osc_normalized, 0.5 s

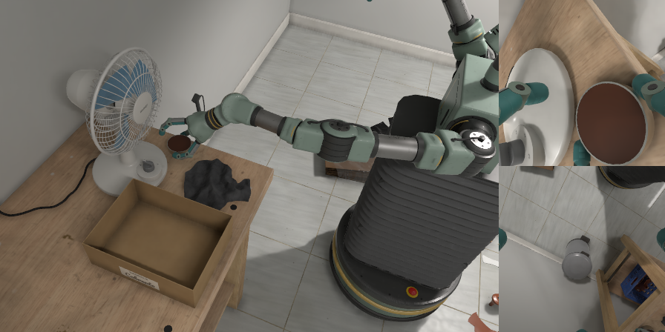R 501 -146 353, 0 0 -100, 0 100 0, 142, tips 0 -82 147, 71 41 147, -71 41 147. L 833 405 35, 73 23 -65, -4 -92 -38, 81, tips 0 60 147, 37 -21 146, -37 -22 146. Camera 344 1147 939, 21 -62 -75, -92 -38 6

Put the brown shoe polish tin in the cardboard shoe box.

[-0.001, -0.005, 0.000, 0.000, 0.000, 0.000, -1.00, 0.000, 0.000, 0.000, 0.000, 0.000, 0.000, 0.000, 0.000, 0.000, 0.001, -0.006, -0.001, 0.000, 0.000, 0.000, 0.38, 0.000, -0.078, -0.016, -0.063, 0.037, -0.023, 0.054, 0.055, -0.022]
